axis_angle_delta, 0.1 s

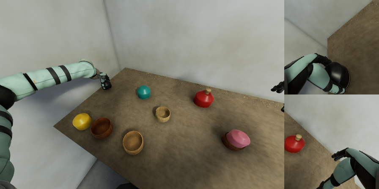R 478 -354 200, 0 1 -100, 93 -38 0, 81, tips 13 -10 103, 18 89 104, 3 89 105. L 645 387 38, 0 0 -100, -99 -12 0, 60, tips 13 -4 106, 20 -77 106, 5 -77 105. Base. Head 12 32. Camera 193 19 435, 69 18 -70, 20 -98 -4

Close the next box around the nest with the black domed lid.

right position: 0.0 0.0 0.0; thumb: 0.0 0.0 0.0
left position: 0.1 0.0 3.0; gripper: 4.5; thumb: 0.0 -1.9 -0.2; index: -0.1 0.8 0.0; middle: 0.0 1.0 -0.1
base: 0.0 0.0 0.0
head: 0.1 0.1
